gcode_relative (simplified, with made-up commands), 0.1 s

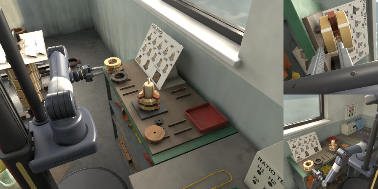R 345 558 41, 100 -1 0, 0 1 100, 29. Base. Camera 119 -799 881, 28 73 -62, 92 -39 -4

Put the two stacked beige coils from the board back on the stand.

G4 P0
